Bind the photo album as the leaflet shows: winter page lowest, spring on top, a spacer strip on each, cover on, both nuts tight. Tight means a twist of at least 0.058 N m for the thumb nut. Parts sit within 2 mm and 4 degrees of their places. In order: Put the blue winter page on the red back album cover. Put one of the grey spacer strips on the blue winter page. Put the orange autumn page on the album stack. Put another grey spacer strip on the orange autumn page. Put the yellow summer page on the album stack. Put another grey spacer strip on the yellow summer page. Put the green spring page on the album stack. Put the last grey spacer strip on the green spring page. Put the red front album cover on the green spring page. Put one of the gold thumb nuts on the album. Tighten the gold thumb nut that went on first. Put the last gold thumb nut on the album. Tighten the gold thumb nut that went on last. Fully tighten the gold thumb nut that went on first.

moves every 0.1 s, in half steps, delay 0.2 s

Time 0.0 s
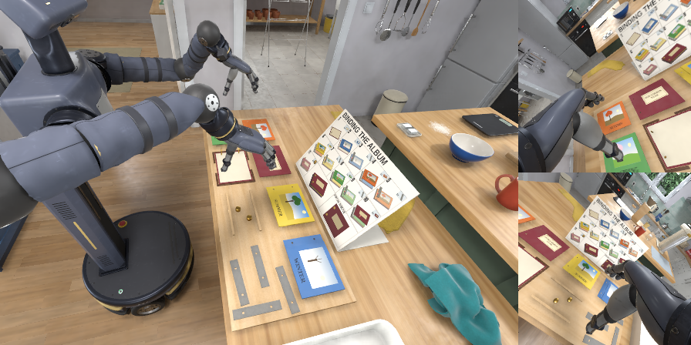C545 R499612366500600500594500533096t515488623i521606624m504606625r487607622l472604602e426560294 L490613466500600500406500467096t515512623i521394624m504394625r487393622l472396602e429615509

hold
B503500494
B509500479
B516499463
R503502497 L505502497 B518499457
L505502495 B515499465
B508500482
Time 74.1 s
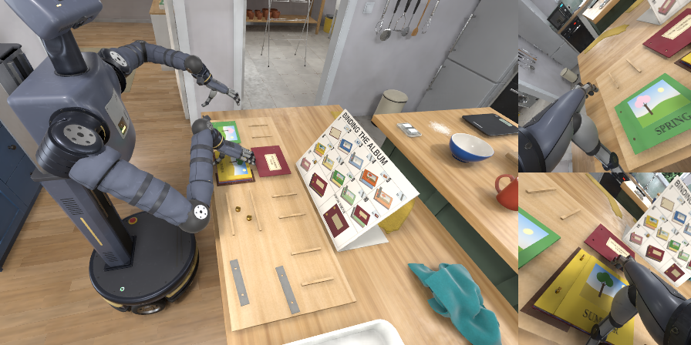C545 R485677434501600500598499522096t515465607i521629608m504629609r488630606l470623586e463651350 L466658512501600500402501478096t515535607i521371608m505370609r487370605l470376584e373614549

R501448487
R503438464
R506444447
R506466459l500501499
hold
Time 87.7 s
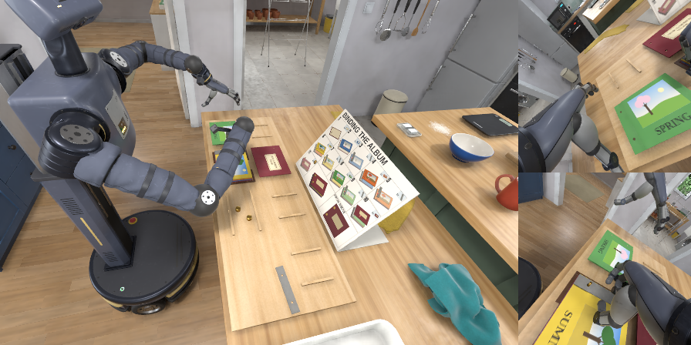C545 R480673453488599496478501598021t517522607i517572608m507543574r490541565l478539558e470642358 L466658512501600500402501478096t515535607i521371608m505370609r487370605l470376584e373615549

R542478385498528501500e494488394
R547492374498534499500
R546498372498538499500
R545498376496540499500
R543500375496542499500
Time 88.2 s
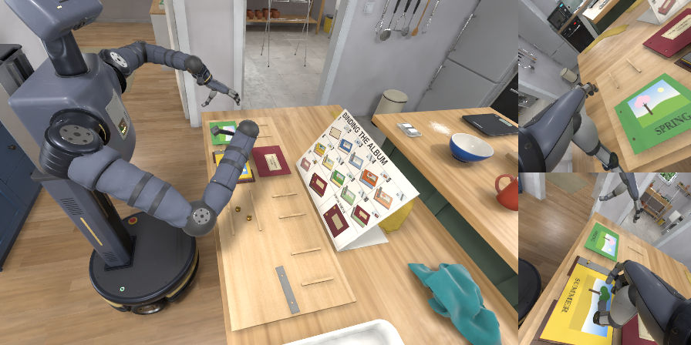C545 R489666430488599497497502600020t517522606i517572608m507543574r490541566l479539559e468640338 L466658512501600500402501478096t515535607i521371608m505370609r487370605l470376584e373615549

R544500372497544497500
R544500370497546497500
R543500368497548497500
R544500370495548497500
R544500372495548495500 L500502494
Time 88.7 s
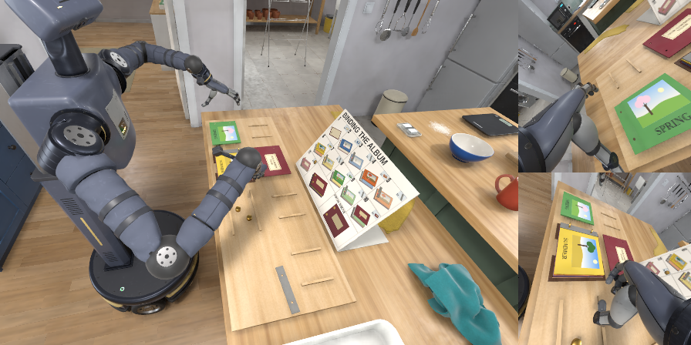C545 R502666393490599500541504591020t517522606i517572608m507543574r490541566l479540559e453635305 L466658512501600500402501478096t515535607i521371608m505370609r487370605l470376584e373615549

R543502375497548495500 L506510469
R545504374498546494500e446456444 L512518445
R547504374497546495500 L517526425
R547500374497544495500 L518530419
R545502376498540494500 L515532426
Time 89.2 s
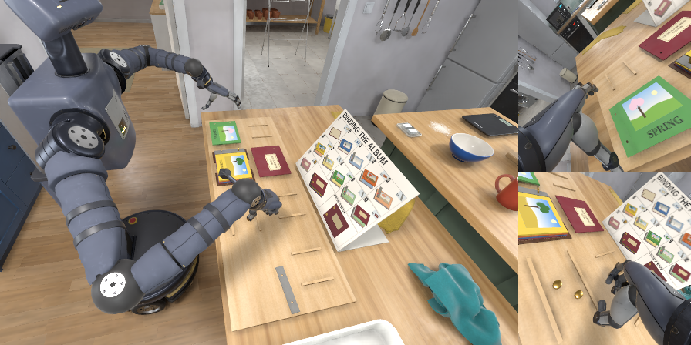C545 R513666362494600501573504568020t517522606i517572608m507543574r490541566l479540559e441626292 L467659506501600500402501478096t515535607i521371608m505370609r487370605l470376584e378620548

R546504378498536494500 L511532441
R543508383497534495500 L507534463
R539514390497528495500 L502532483
R531532409499518496500 L499520496
R525544429499508498500
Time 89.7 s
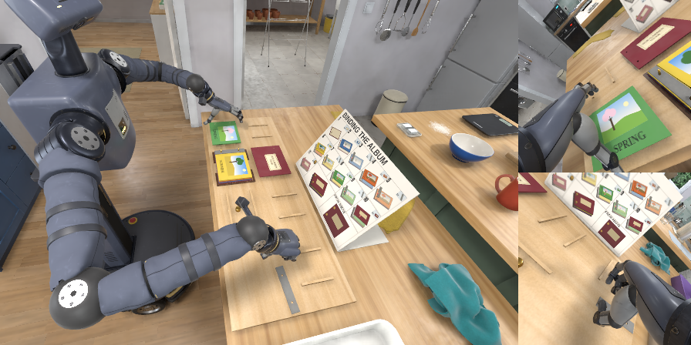C545 R527668326499600500594501535020t517522606i517572608m507543574r490541566l479540559e432619284 L471669488501600500402501478096t515535607i521371608m505370609r487370605l470376584e391635541

R516544452
R510534468
R505518486
hold
hold
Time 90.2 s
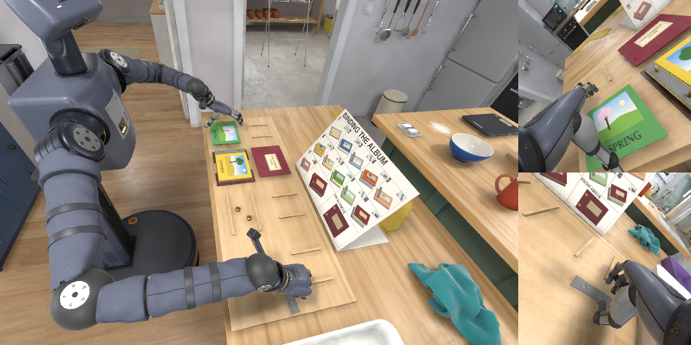C545 R532677312500600500596500529020t517522606i517572608m507543574r490541566l479540559e432621285 L471671488501600500402501478096t515535607i521371608m505370609r487370605l470376584e391635541

hold
L502524499r500503502l501502502
L502546501t500497502i500502501m499501500
R500500500 L502548499t500498502i500502502m499503502
L499534498i500501501m500501501l500500501
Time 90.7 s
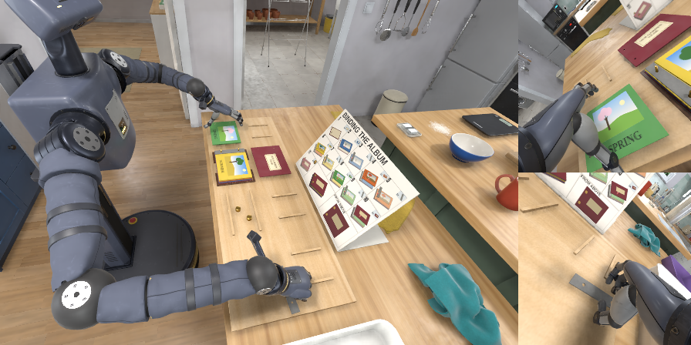C545 R532677311500600500596500529020t517522606i517572608m507543574r490541566l479540559e432621285 L471674488501600500402501478096t515535607i521372608m505370609r487371606l470377585e390637541

L499520498t500496503i500502502m500501501
Lt500500501i500501500m500501501
Lt500499501i500502502m500501501
Lt500502499i500499500
Lt500498502i500503503m500503503r500503503l501504504
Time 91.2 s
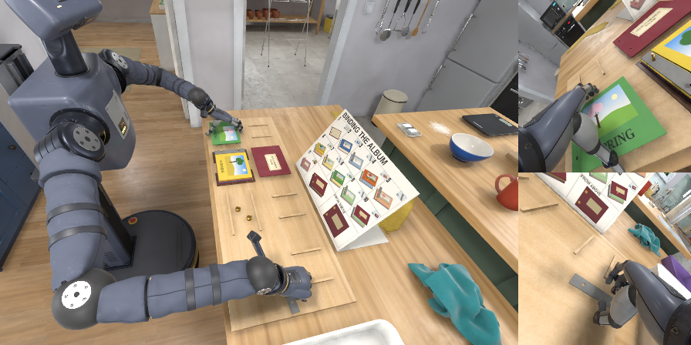C545 R532677311500600500596500529020t517522606i517572608m507543574r490541566l479540559e432621285 L471680488501600500402501478096t515532610i521374611m504373611r487373607l470377586e389639540

Lt500491506i500511508m500511509r500511509l502511510
Lt500488508i500514510m500512509r500511509l502510510
Li500513508m500512508r500512508l501509508
Lt500498502i500502500m500500499r500501500l500502502
Lt500500499i500502500m500499498r500502501
Lt500499500i500502500
